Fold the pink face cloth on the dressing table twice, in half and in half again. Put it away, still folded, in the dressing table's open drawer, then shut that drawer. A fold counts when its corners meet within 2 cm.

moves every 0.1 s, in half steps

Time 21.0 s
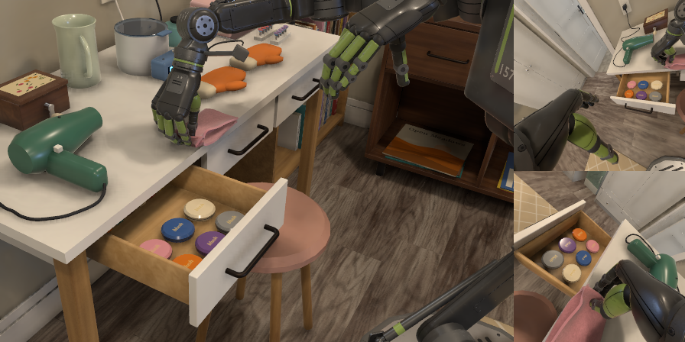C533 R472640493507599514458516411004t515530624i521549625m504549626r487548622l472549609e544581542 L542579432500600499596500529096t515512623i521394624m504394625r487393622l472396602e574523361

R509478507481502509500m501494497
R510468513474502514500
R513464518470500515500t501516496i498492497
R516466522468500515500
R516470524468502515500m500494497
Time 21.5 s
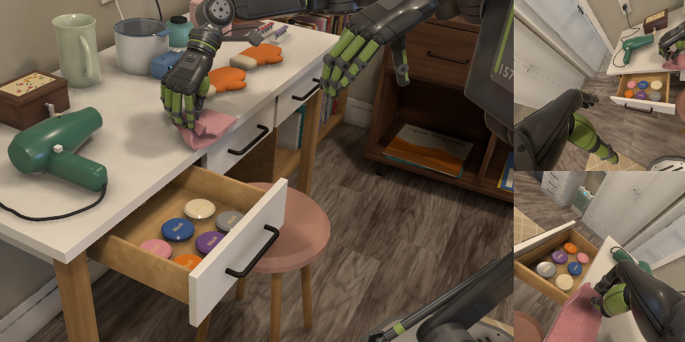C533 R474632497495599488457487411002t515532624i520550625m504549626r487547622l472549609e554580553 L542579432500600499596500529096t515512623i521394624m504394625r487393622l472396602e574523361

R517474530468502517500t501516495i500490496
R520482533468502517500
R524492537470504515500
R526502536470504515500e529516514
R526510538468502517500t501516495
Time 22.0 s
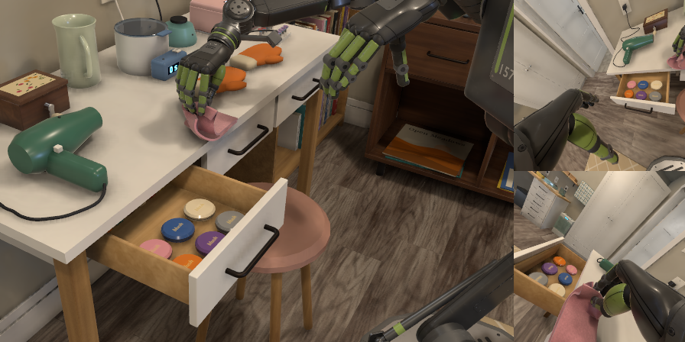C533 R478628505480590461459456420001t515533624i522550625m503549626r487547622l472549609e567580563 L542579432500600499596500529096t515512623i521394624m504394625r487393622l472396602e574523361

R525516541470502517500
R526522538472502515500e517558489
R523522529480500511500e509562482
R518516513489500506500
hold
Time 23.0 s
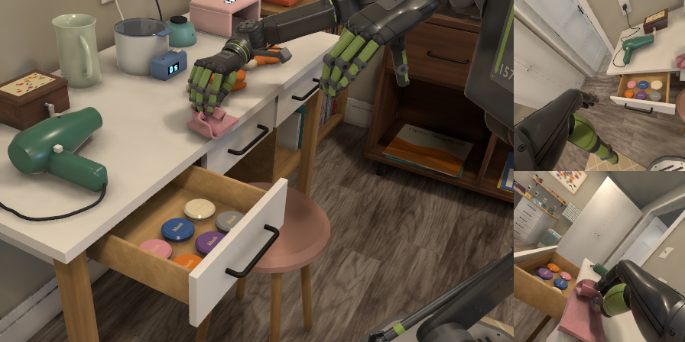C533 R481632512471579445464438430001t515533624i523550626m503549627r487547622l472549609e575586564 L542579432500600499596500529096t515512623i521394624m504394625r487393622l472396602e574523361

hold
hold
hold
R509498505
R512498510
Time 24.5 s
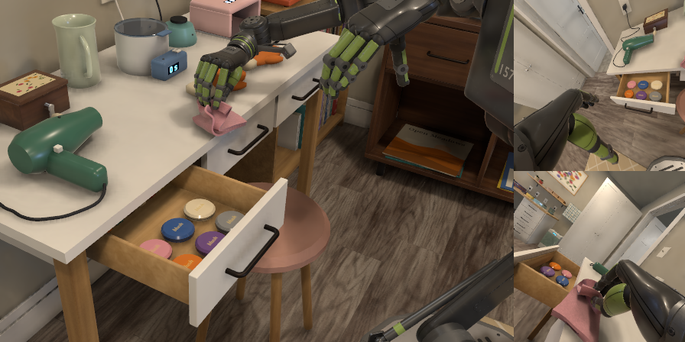C533 R484632518471579445464438430001t515533624i523550626m503549627r487547622l472549609e578586566 L542579432500600499596500529096t515512623i521394624m504394625r487393622l472396602e574523361

R510486496506506497500
R510478496508510497500e496502499
R509472494510512496500e500496502
R511472494510512496500e499486504
R511472494508510497500e496486503
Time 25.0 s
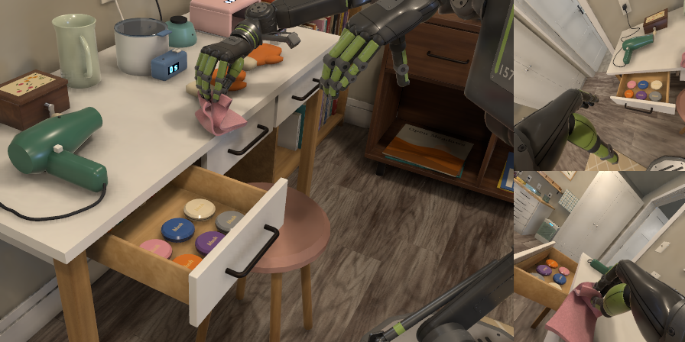C533 R484626516471584454455446429001t515533624i522550625m503549627r487547622l472549609e580579569 L542579432500600499596500529096t515512623i521394624m504394625r487393622l472396602e574523361

R512480496506506497500e495502497
R510490500502504500500e493518493
hold
hold
R512498502
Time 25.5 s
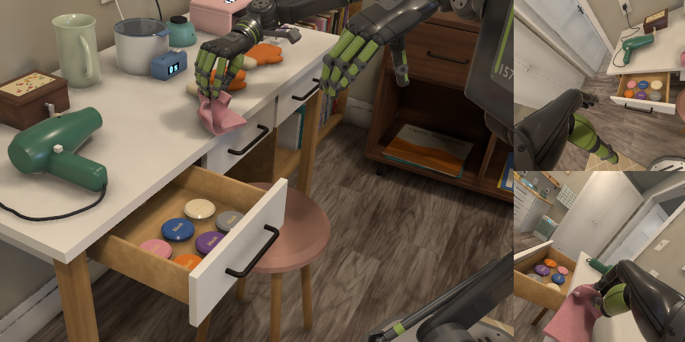C533 R484625516471585456453447430001t515533624i522550625m503549627r487547622l472549609e580576570 L542579432500600499596500529096t515512623i521394624m504394625r487393622l472396602e574523361

hold
R508498501
R502498500500498502500
R495500497500494502500
R491502491500492500500e467566469
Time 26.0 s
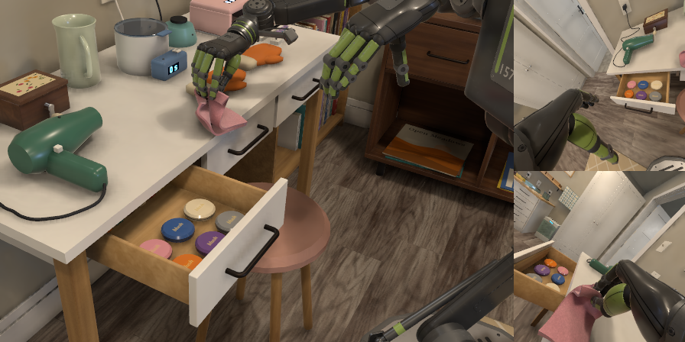C533 R482625515472585455455447428001t515533624i522550625m503549627r487547622l472549609e579579569 L542579432500600499596500529096t515512623i521394624m504394625r487393622l472396602e574523361

R490502489500494500500
hold
hold
hold
hold
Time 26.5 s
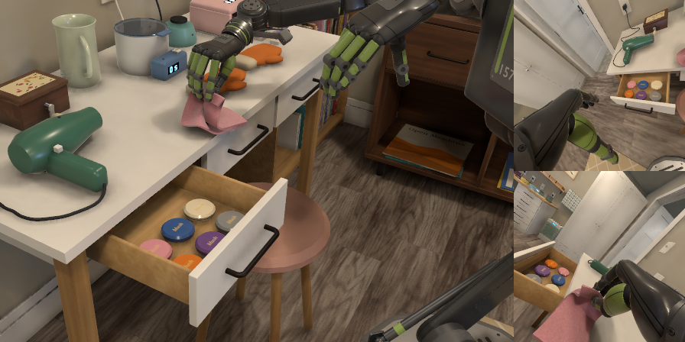C533 R480625514473585454457447427001t515533624i522550625m503549627r487547622l472549609e577584566 L542579432500600499596500529096t515512623i521394624m504394625r487393622l472396602e574523361

hold
R506498501
hold
hold
hold
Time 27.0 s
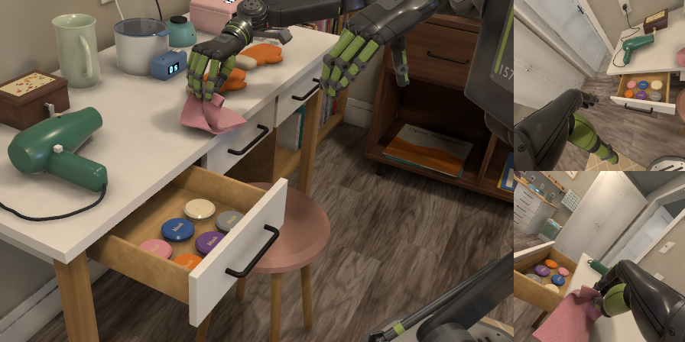C533 R480625514473585455456447427001t515533624i522550625m503549627r487547622l472549609e577583566 L542579432500600499596500529096t515512623i521394624m504394625r487393622l472396602e574523361

hold
hold
hold
R515500506498504502500
R522500511496508503500e509526494
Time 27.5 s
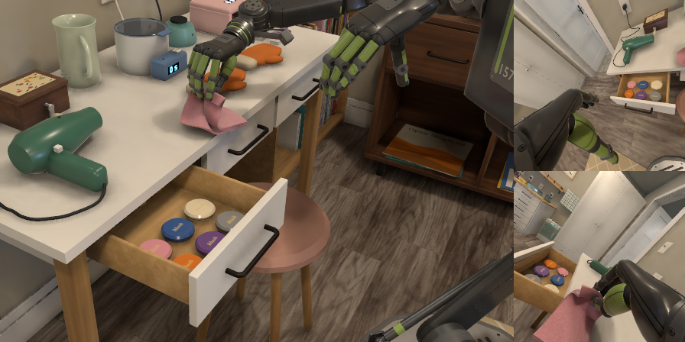C533 R481625514472584454456446428001t515533624i522550625m503549627r487547622l472549609e577583567 L542579432500600499596500529096t515512623i521394624m504394625r487393622l472396602e574523361

R531504515495510505500e524536496
R535508517491512506500e532544495
R532514513491512508500e529554489
R526518510491512508500
R519522505491510508500
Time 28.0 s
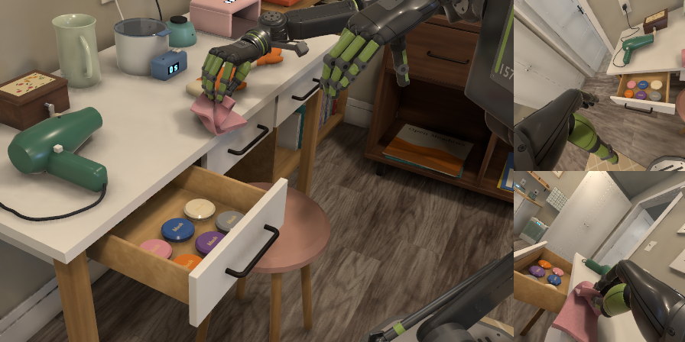C533 R486629518462579451452438438001t515533624i522550625m503549627r487547622l472549609e589591568 L542579432500600499596500529096t515512623i521394624m504394625r487393622l472396602e574523361

R514522502493506505500
R510514500496504503500
hold
hold
hold
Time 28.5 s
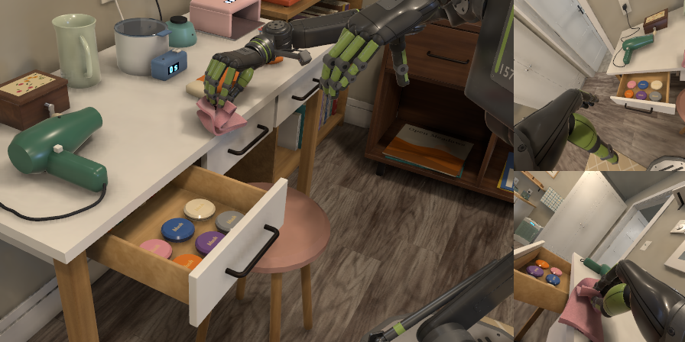C533 R487631518460577450452436440001t515533624i522550625m503550627r487547622l472549609e592596566 L542579432500600499596500529096t515512623i521394624m504394625r487393622l472396602e574523361

hold
Rt501512496i498494497m501496497r500503500l500503501
Rt501500499i499509501m501510500r499511501l497513502
Rt500485500i500522501m500523500r498530502l498525501
Rt500480501i500530501m501524500r499529500l500526500
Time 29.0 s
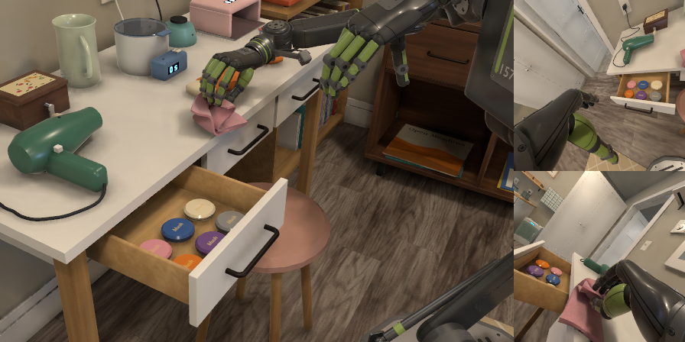C533 R487631518460577450452436440022t515527624i522564627m503565627r486567624l469567611e592596566 L542579432500600499596500529096t515512623i521394624m504394625r487393622l472396602e574523361

Rt500481501i499522499m501516499r501521499
Rt500490500m501511498r502508498l501509499
Rt500497500r501503499l502506498
Rm500505500
hold
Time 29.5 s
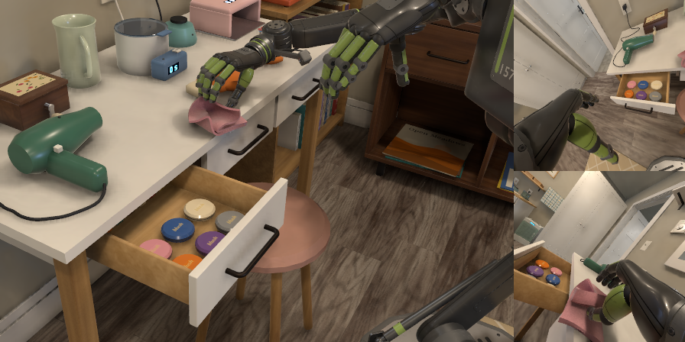C533 R487631518460577450452436440052t515513625i521580625m504580625r487581622l472582609e592596566 L542579432500600499596500529096t515512623i521394624m504394625r487393622l472396602e574523361

Rl500501500
R511500502e484518488
R513498508e490520487
R520498513e494518489
R524496521502500500500e499514492
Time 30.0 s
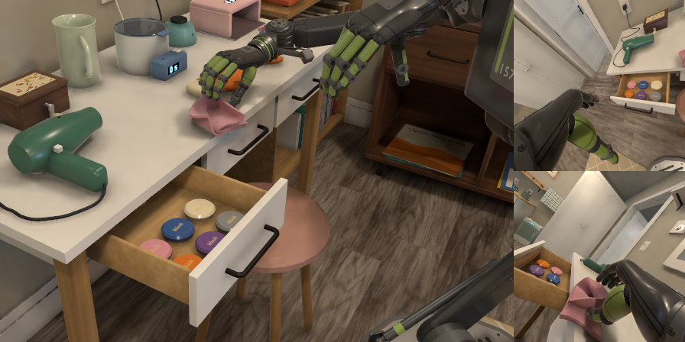C533 R488630520460577450452436440052t515513625i521580625m504581626r487581622l472583609e594597566 L542579432500600499596500529096t515512623i521394624m504394625r487393622l472396602e574523361

R528498524e501514494
R528498524e501516492
R530494524502502498500e505514493
R534490523502506498500e512504498
R543482517502514498500e531492505
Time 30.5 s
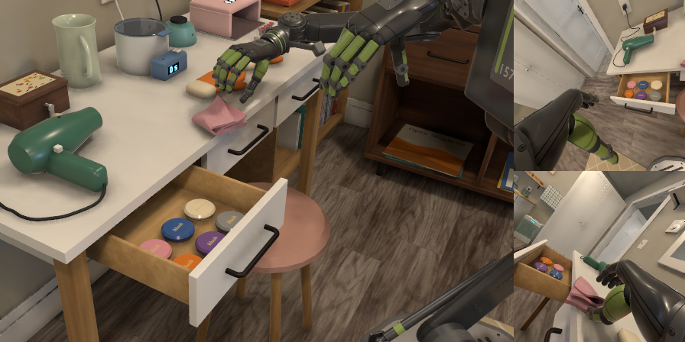C533 R496629528459578453449437441052t515513625i521580625m504581626r487581622l472583609e602599566 L542579432500600499596500529096t515512623i521394624m504394625r487393622l472396602e574523361

R553470512502524498500e554482510
R547470505502524500500e546482509
R526482500e511492504
hold
hold
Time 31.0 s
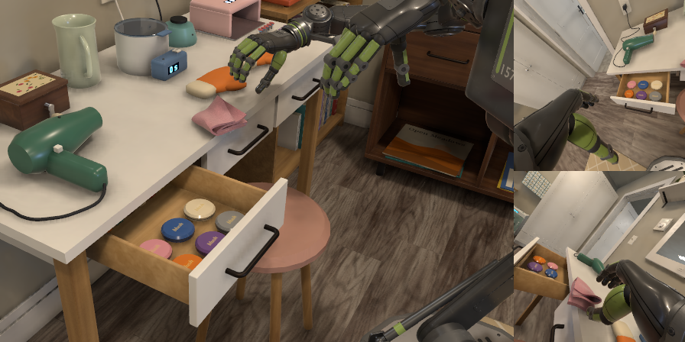C533 R502624529454579459442438447052t515513625i521580625m504581626r487581622l472583609e615595567 L542579432500600499596500529096t515512623i521394624m504394625r487393622l472396602e574523361

hold
R498500490505498493500t500494500i500506500m500506500r500506500l500506500
R491500481512498486500
R482500475519496481500
R477502469523496476500
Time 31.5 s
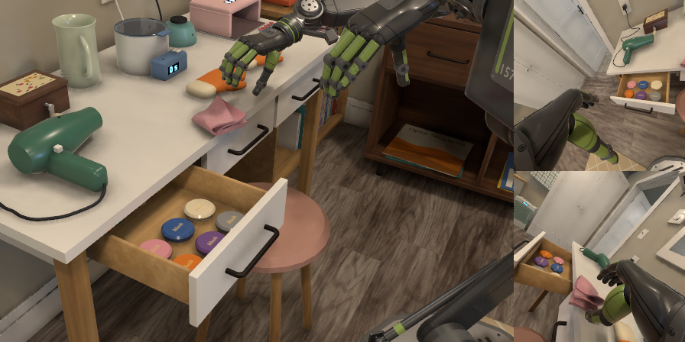C533 R500625527462586465438448442063t515508625i521586625m504586626r487586622l472589609e608586571 L542579432500600499596500529096t515512623i521394624m504394625r487393622l472396602e574523361

R476502463524496474500e399424514
R478504463526494474500e397434502
R482512466526496474500e398430494
R488522474524498474500e396422484
R495530483519498479500
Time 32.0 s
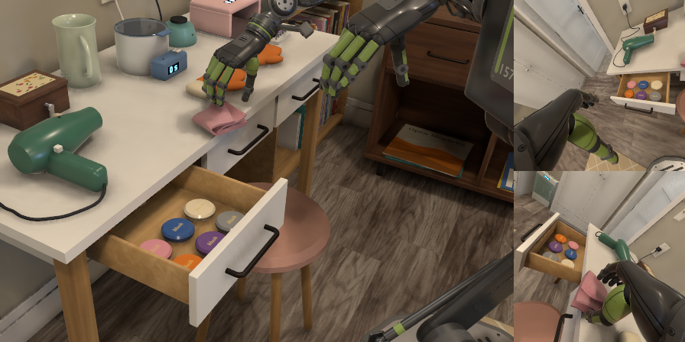C533 R493631519488599487431483430064t515508625i521586625m504587625r487587622l472589609e585568572 L542579432500600499596500529096t515512623i521394624m504394625r487393622l472396602e574523361

R502530489514500486500
R509526494507500493500
R514520498
R518510501
R521500503
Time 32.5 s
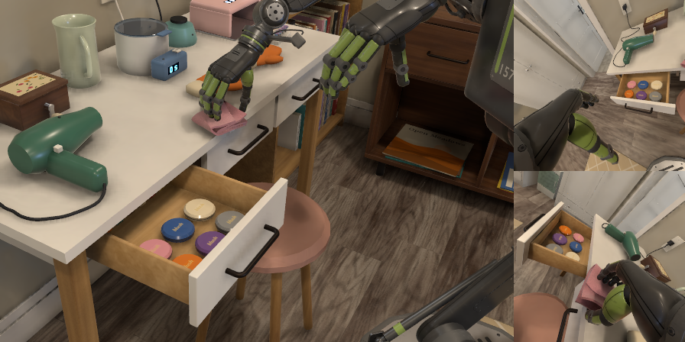C533 R492637520493599492430489429064t515508625i521586625m504587625r487587622l472589609e577561570 L542579432500600499596500529096t515512623i521394624m504394625r487393622l472396602e574523361

R523494504
R525494506
R526494508
R526496508
R526496508
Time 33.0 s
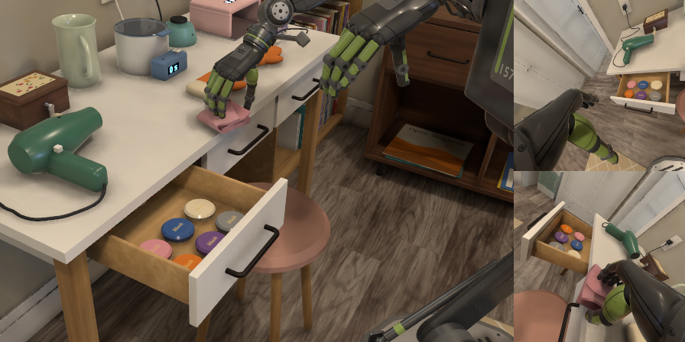C533 R495637523492599492430489429064t515508625i521586625m504587626r487587622l472589609e581565571 L542579432500600499596500529096t515512623i521394624m504394625r487393622l472396602e574523361

R525496506
R520488501
R516478497
R515468494
R517464491500500500500
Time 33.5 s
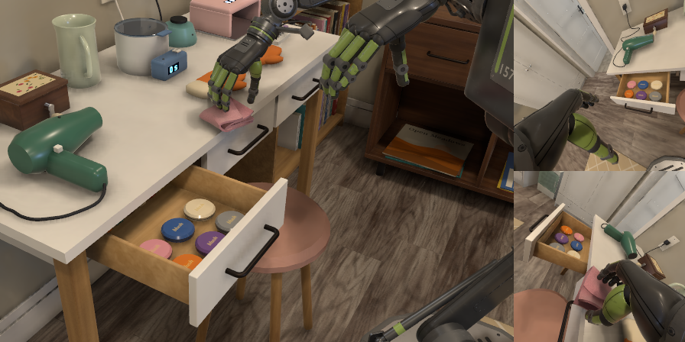C533 R496633524492599492430489429064t515508625i521586625m504587626r487587622l472589609e586569572 L542579432500600499596500529096t515512623i521394624m504394625r487393622l472396602e574523361

R521468491495508507500e518526501
R525476492488514514500
R531486491485518519500
R535490490485522521500
R535490490485522521500
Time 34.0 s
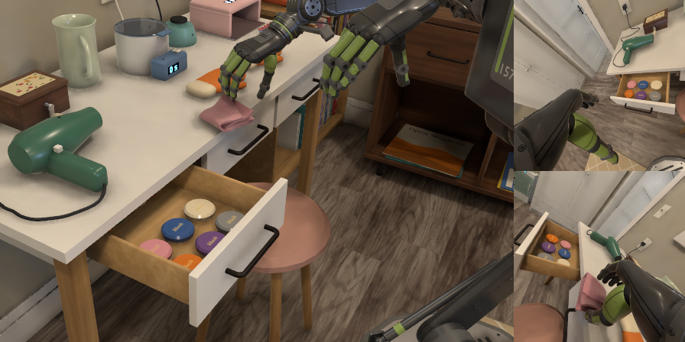C533 R501627523475596484423471444064t515508625i521586625m504587626r487587622l472589609e602582572 L542579432500600499596500529096t515512623i521394624m504394625r487393622l472396602e574523361

R533492491485520521500
R533492489485520523500
R531492489487520520500
R521494491492512511500
R509498492497504505500
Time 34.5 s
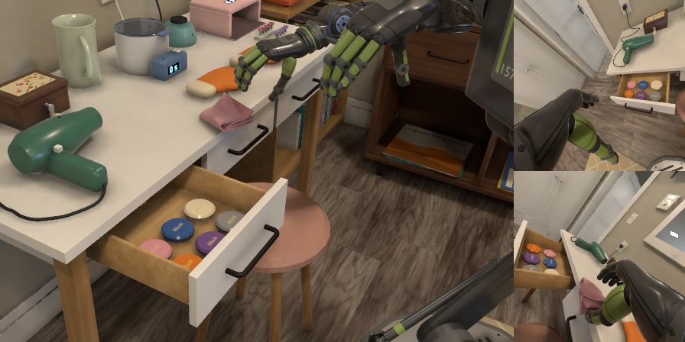C533 R507625521459589479421454459064t515508625i521586625m504587626r487587622l472589609e619594567 L542579432500600499596500529096t515512623i521394624m504394625r487393622l472396602e574523361

hold
hold
hold
hold
R505500493
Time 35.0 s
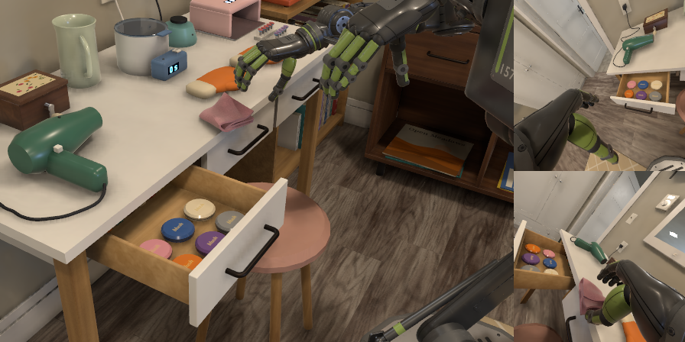C533 R507625521458588479421453460064t515508625i521586625m504587626r487587622l472589609e619595567 L542579432500600499596500529096t515512623i521394624m504394625r487393622l472396602e574523361

hold
R505500493
hold
hold
hold
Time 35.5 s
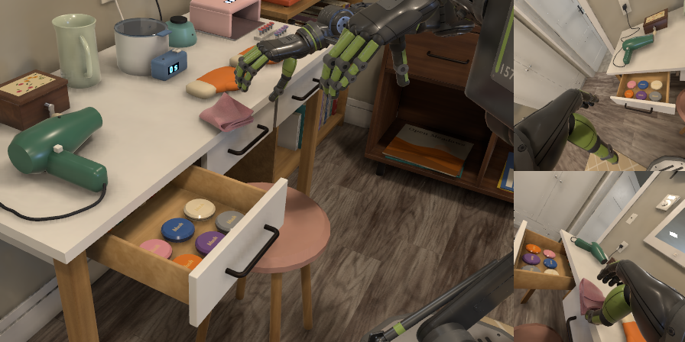C533 R507625521458588479421453460064t515508625i521586625m504587626r487587622l472589609e620595567 L542579432500600499596500529096t515512623i521394624m504394625r487393622l472396602e574523361

R495502497500492498500t500488500i500512500m500512500r500512500l500509496e462484514
R486504498501482496500t500480499i500517500m500520500r500519500l500515493e446486515
R476504502503474495500l500512494
R472504502505466495500i500508498r500509499l500508496
R470504503505464493500l500503499
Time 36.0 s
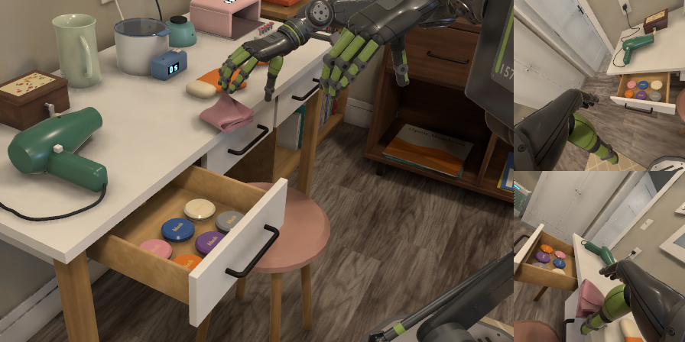C533 R501627522467591473430458442096t515489623i521602625m504606626r487606621l472604602e610591569 L542579432500600499596500529096t515512623i521394624m504394625r487393622l472396602e574523361

R470500501505464493500
R474502500505464493500
R478506500505464495500
R487516496503468495500
R494524491506476497500
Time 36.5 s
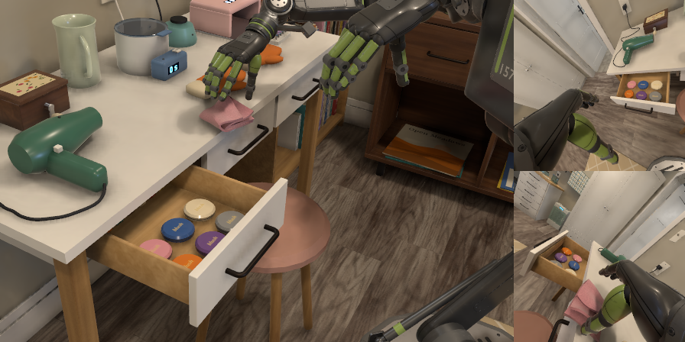C533 R494630522481593469450464421096t515488623i521601626m504607626r487607621l472603603e591588569 L542579432500600499596500529096t515512623i521394624m504394625r487393622l472396602e574523361

R498526486508482497500
R499522484507488495500e449504484
R497516484509496494500e455502485
R498512486512500496500e461506486
R500510488515500494500
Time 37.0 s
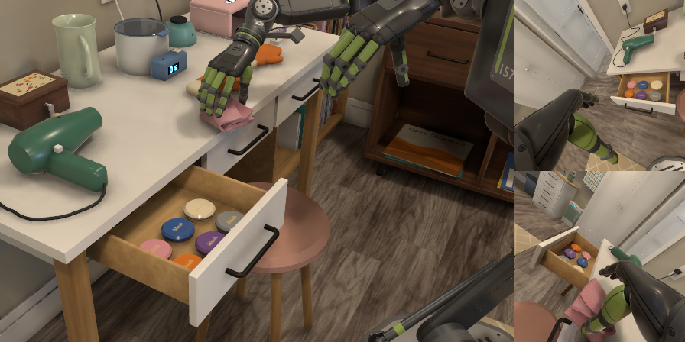C533 R492635518488596477455474415096t515488623i521601626m504607626r487607621l472603603e581585568 L542579432500600499596500529096t515512623i521394624m504394625r487393622l472396602e574523361

R500512490517500491500
R501514492519502491500
R501516492517502493500
R503508495512500496500
R506502497504500499500
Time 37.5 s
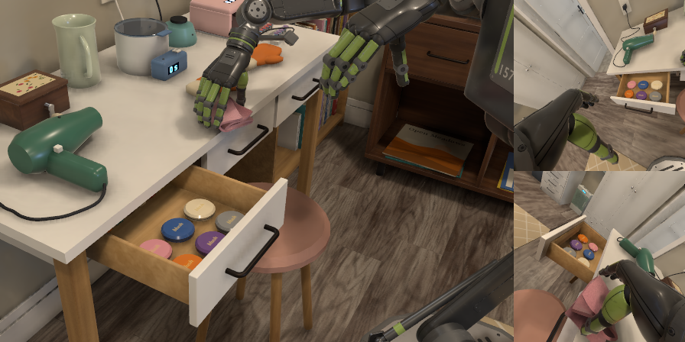C533 R491638517495599490454489412096t515487623i521601626m504607626r487607621l472603603e576584566 L542579432500600499596500529096t515512623i521394624m504394625r487393622l472396602e574523361

hold
hold
Rt501501501
hold
R505502503t501501500
hold
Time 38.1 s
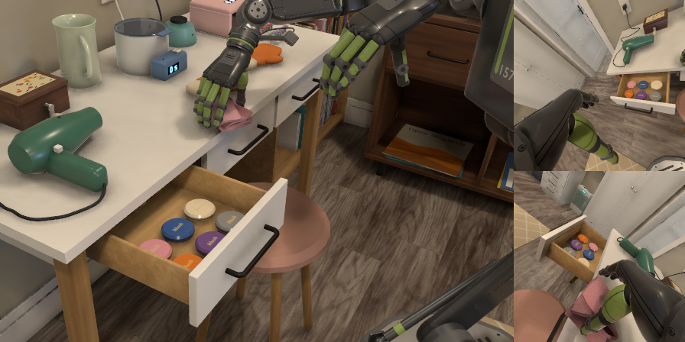C533 R491638517495599490454488412096t515488623i521601626m504607626r487607621l472603603e576585566 L542579432500600499596500529096t515512623i521394624m504394625r487393622l472396602e574523361

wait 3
Rt501502500
Rt501503501
Rt501504501
hold
hold
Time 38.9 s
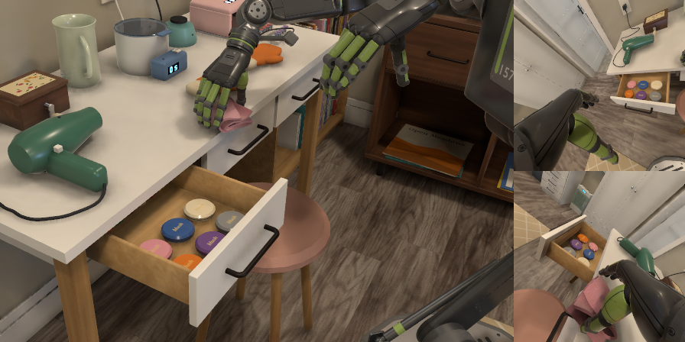C533 R491638517495599490454489412096t516490623i521601626m504607626r487607621l472603603e576585566 L542579432500600499596500529096t515512623i521394624m504394625r487393622l472396602e574523361

Rt500502500
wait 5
Rt499501501
hold
Rt499501500
hold
hold
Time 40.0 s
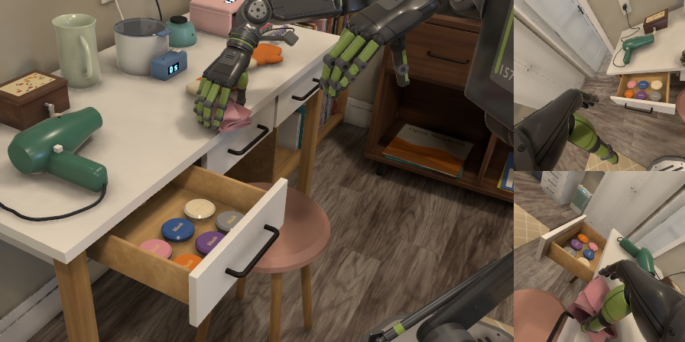C533 R491638517495599490454489412096t516491623i521602626m504607626r487607621l472603603e576585566 L542579432500600499596500529096t515512623i521394624m504394625r487393622l472396602e574523361

hold
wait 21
Ri501503499m500493501r500493502
Ri501502500r499493502
Rm500493501r499493502
Ri501500500m500493500r499493501
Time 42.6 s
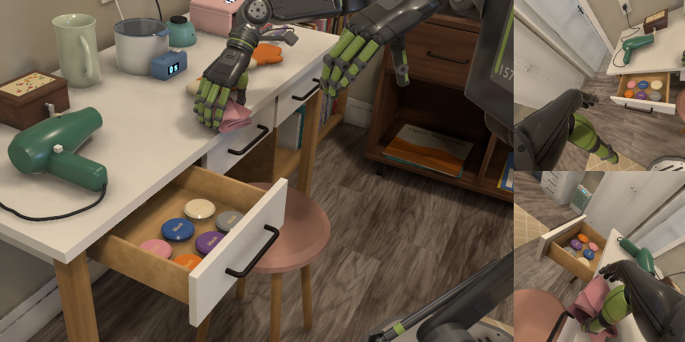C533 R491638517495599490454488412095t516491623i522603625m504600627r487600623l472603603e576585566 L542579432500600499596500529096t515512623i521394624m504394625r487393622l472396602e574523361

Ri500496501m500493500r500493501
Ri500495501m500493500r500493501
Rm500493500r500493501
Ri500496501m500493500r500493500
Ri500495501m500493500r500493500
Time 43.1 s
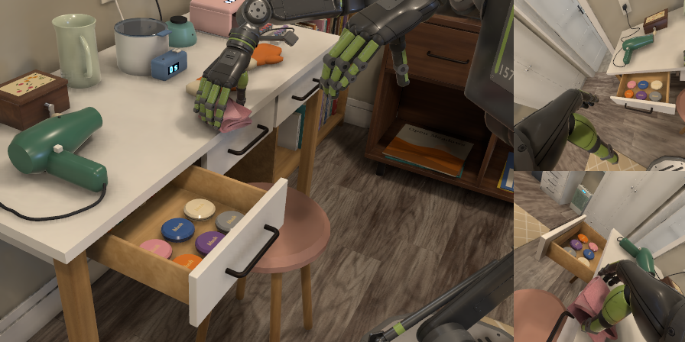C533 R491638517495599490454488412086t515492623i522597626m504588626r487588624l472603603e576585566 L542579432500600499596500529096t515512623i521394624m504394625r487393622l472396602e574523361

Rm500493500r501495500
Ri500498500m500493499r501495500
Ri500498500m500493499
hold
Ri500498500r500499499
Ri500498500r500499499
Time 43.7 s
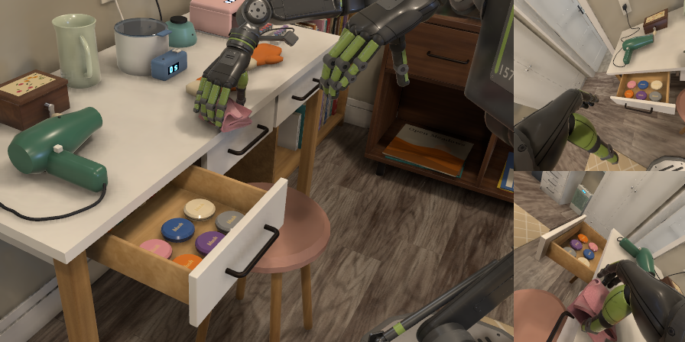C533 R491638517495599490454488412079t515492623i522592627m504578626r488582624l472603603e576585566 L542579432500600499596500529096t515512623i521394624m504394625r487393622l472396602e574523361

R507498503496500503500t500512503i499495499m500503500r500501498l500490505
R509496507493500505500t500518502i499495499r500501498
R512496510491502506500t500516501i500495499l500490505
R514498512489502506500i500499499l500489503
R512498510491502506500t500502499i500498499
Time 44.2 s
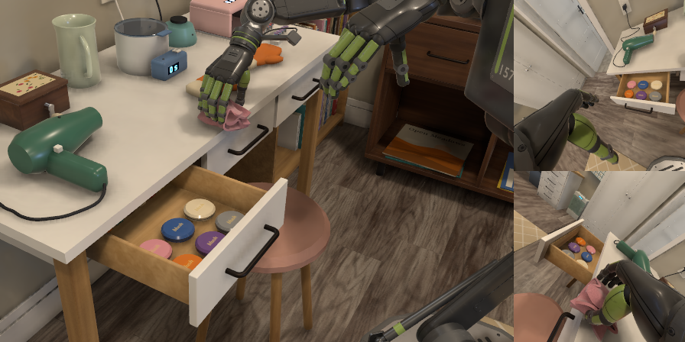C533 R492637518491598483454481413061t515508625i521585626m504581626r488582622l472590609e579584567 L542579432500600499596500529096t515512623i521394624m504394625r487393622l472396602e574523361

R511500508t500503500i500496500
R511500506t500504500i500498500m500497499r500495500l500493500
R509500507t500511500i500495500m500495499r500494500
R509500509t501517498i500492499m500493499l500495499
R511502508t501513499m500494500r500496500l500497500
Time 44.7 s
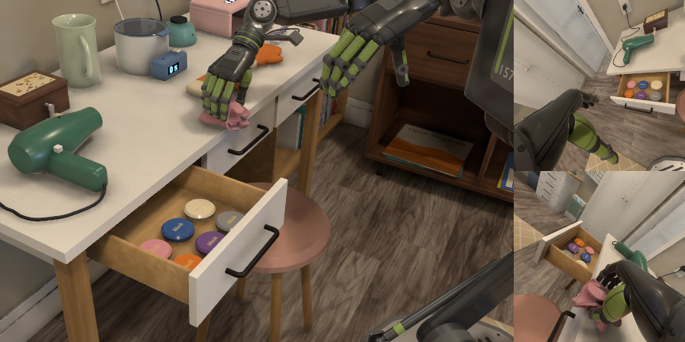C533 R492638520490598481454479414046t516518624i521580625m504578625r488577622l472579609e580583568 L542579432500600499596500529096t515512623i521394624m504394625r487393622l472396602e574523361

R513502508t500507499i500495500m500494500r500495500l500495500
R511500506t499501500i500497500m500494500r500493500l500493500
R511500508t499499500r500494500l500494500
R511502508m500495500r500495500l500496500
R511502506t500499501l500497500
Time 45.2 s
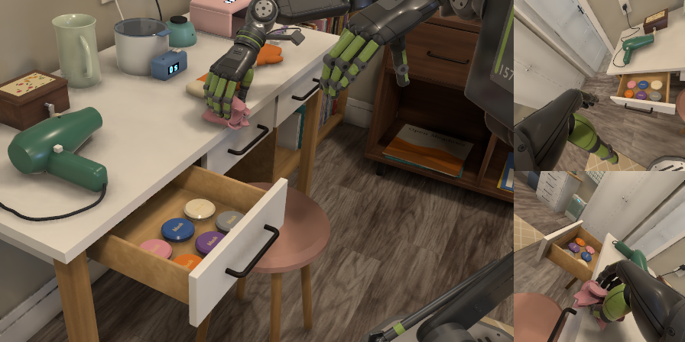C533 R493638521490598481454479414036t516523624i521574625m504572625r488570622l472571609e581583568 L542579432500600499596500529096t515512623i521394624m504394625r487393622l472396602e574523361

R511500504t500499501
R511500504r500498500
Ri500499501m500497500l500498500
Rr500498500
hold
Rt499501500i500498500m500496499r500498500l501498500
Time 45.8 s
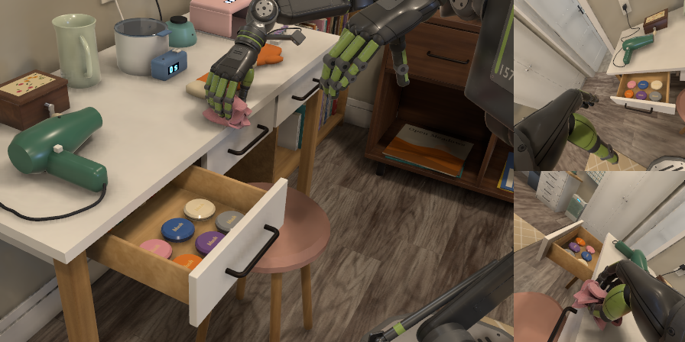C533 R493638522490598481454479414035t516521624i521573626m504570626r488566622l472568609e581582569 L542579432500600499596500529096t515512623i521394624m504394625r487393622l472396602e574523361

R506500501t499499500i500501500m500499500r500501500l500501500
R502502502t499490501i500510501m500510501r499513502l500509501
R500502500t499480500i500519500m500518500r500522501l498525499
R500500500t499479499i500520499m500522499r500526500l498525497
R498502500500500502500t500480499i500513499m500517499l501516497
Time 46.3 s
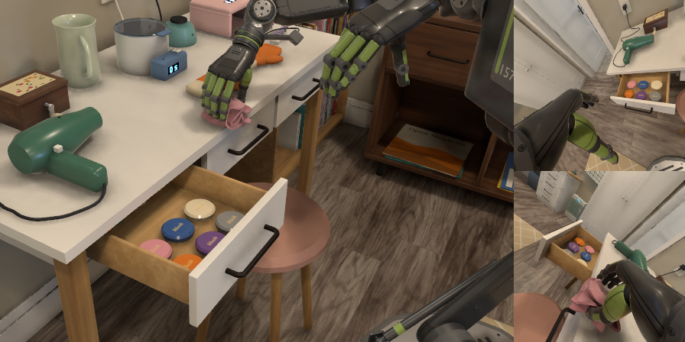C533 R492638521490598481454479414064t515509625i521589626m504586626r487586623l470589609e580584568 L542579432500600499596500529096t515512623i521394624m504394625r487393622l472396602e574523361

R498502500t500483498r500510499
R500502500t500487498r500504499l502502499
R502504500498500500500t499490498l501502499
R504502497
R506502497
